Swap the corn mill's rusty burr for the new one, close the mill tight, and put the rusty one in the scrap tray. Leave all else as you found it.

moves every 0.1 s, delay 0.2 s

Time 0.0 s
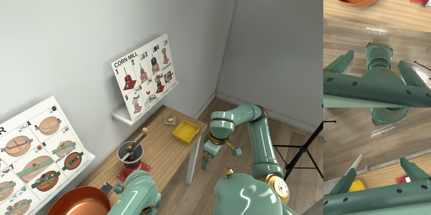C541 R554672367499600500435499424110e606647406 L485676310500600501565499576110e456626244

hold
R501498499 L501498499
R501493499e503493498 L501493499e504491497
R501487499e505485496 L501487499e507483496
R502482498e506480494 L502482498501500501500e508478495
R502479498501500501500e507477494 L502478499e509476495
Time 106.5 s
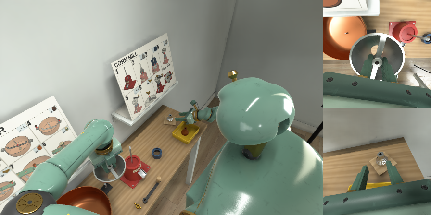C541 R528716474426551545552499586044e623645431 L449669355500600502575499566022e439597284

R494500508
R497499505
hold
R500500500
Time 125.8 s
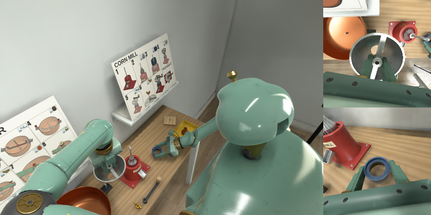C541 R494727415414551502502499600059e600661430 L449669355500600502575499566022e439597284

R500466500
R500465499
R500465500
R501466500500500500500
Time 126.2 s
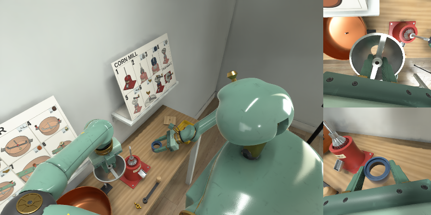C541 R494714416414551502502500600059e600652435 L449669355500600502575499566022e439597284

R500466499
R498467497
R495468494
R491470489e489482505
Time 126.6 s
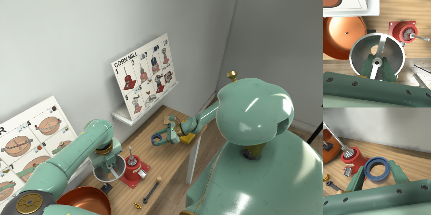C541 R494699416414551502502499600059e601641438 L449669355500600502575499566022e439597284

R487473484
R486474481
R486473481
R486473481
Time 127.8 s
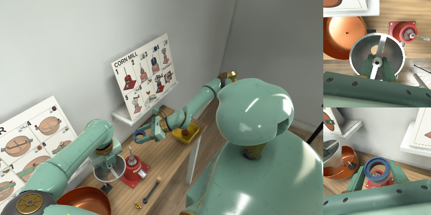C541 R474670394414551502502499600059e574627439 L449669355500600502575499566022e439597284

R486509491
R494513496
R500515498
R502512499
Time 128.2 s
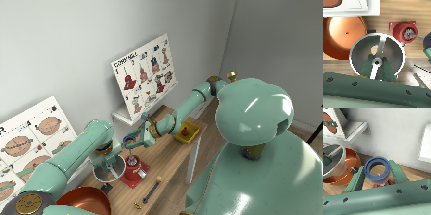C541 R464672388414551502502499600059e562629435 L449669355500600502575499566022e439597284

R502507499
R501504499
R501505499
R502509499
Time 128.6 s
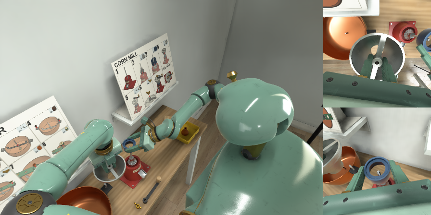C541 R464678388414551502502500600059e562633435 L449669355500600502575499566022e439597284

R502513500
R501517500
R501519500
R500520500
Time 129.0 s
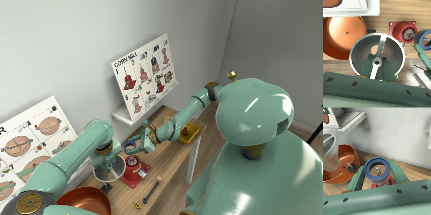C541 R464682388414551502502499600059e562636434 L449669355500600502575499566022e439597284

R501520499
R501520500
R500519500
R500519500
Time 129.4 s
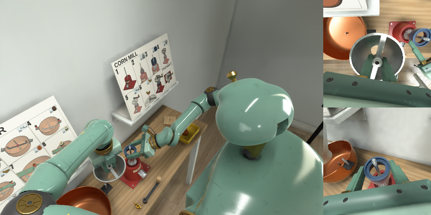C541 R464691388414551502502500600059e563643432 L449669355500600502575499566022e439597284

R501519499
R502517499
R502514499
R501510499
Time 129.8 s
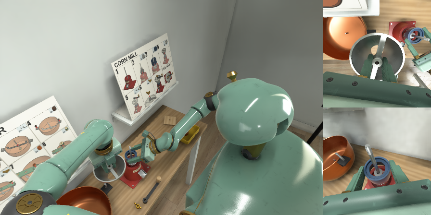C541 R464700388414551502502500600059e563649430 L449669355500600502575499566022e439597284

R501505500
hold
hold
hold
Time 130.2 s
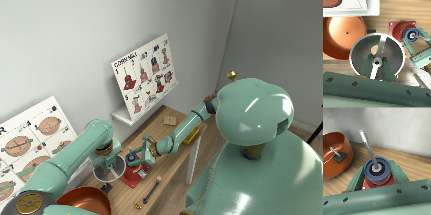C541 R464705388414551502502500600059e563652429 L449669355500600502575499566022e439597284

hold
R500500500
R500501500
R500502500
R500503500
R501504500
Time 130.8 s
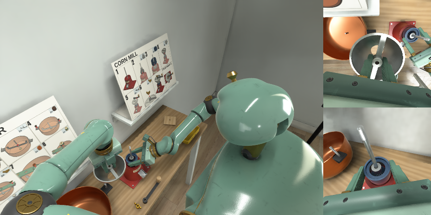C541 R464705388414551502502500600059e563652429 L449669355500600502575499566022e439597284

R501504499
R501503499
R500503500
R500503500
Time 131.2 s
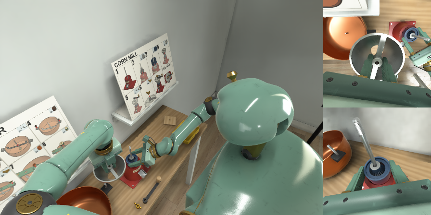C541 R464707388414551502502499600059e563653428 L449669355500600502575499566022e439597284

hold
hold
R502500500
R502499499500500500521
R502499499
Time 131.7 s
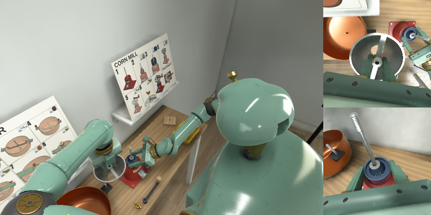C541 R464708388414551502502500600059e563654428 L449669355500600502575499566022e439597284

hold
hold
hold
hold
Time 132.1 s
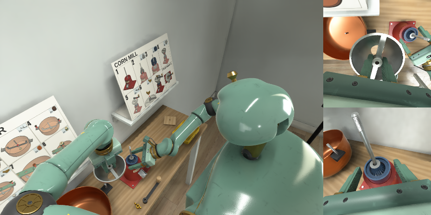C541 R464708388414551502502500600080e564654428 L449669355500600502575499566022e439597284

hold
R502498500
R504496500500500500504
R507493499
R509491499
R512489499
R516487500
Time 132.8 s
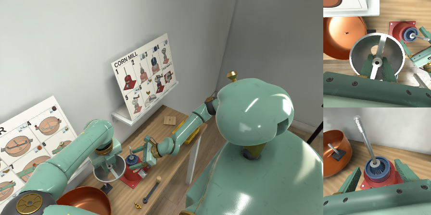C541 R466707388414551502502500600084e565653429 L449669355500600502575499566022e439597284

R519484501 L501498501500501500500
R522483503500499501505 L502498503500503500500
R523486507500498501500e522486511 L503497506500506500500
R523488510500497501503 L504495508500509500500
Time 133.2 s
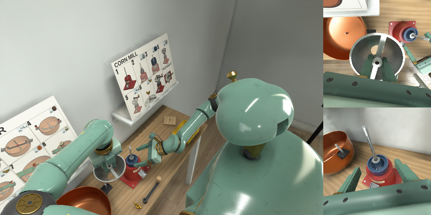C541 R472701388414551502502500600084e570650432 L449669355500600502576499565022e439597284

R522487512500497502500 L505493511500513500500
R523488512500496502504 L505492513500516500500
R523487513500496502500 L506492514500517500500
R523486513500496501504 L506492515500518500500
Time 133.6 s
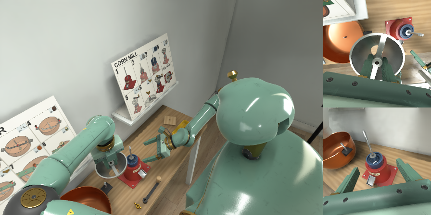C541 R482695392413549499498500600092e581645437 L450667359500600501584499554022e440597287

R523486513500496501500 L507493515500519501500
R521486513500496502500 L507493516501519501500
R516483513500497501500 L507493516501518500500
R511478513500497500505 L507492515500518500500
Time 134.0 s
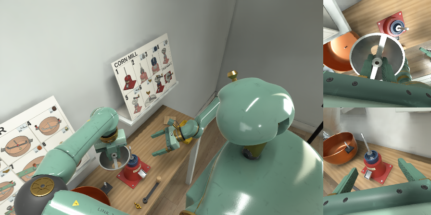C541 R493690398412547493492499600100e595638440 L453664365500600501596499529022e441598294

R507476513500497500500 L506492515500518500500
R504475512500497500500 L507494516500519500500
R503474512500497499500 L508495517500519500500
R503474512500497499504 L508496517500518501500
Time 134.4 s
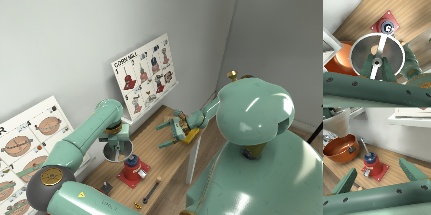C541 R498681404412547489488499599105e605629440 L457662373501600501600499502022e443599300

R503476511500498500500 L508498518500518501500
R503480510500498500500 L508500519501518500500
R503484508500498499500 L507500518501518500500
R502487506 L506499517500517500500
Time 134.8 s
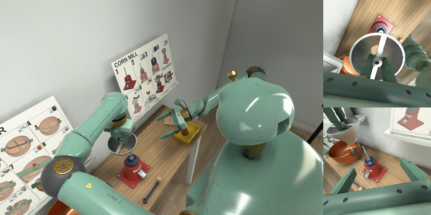C541 R499670409413547486484499599109e609618440 L461660380501600500596499473022e446601308

R501491503500499500500 L506499514500514500500
R501494502 L506499510501510500500
L504499506500507501500
L502499504500504500500
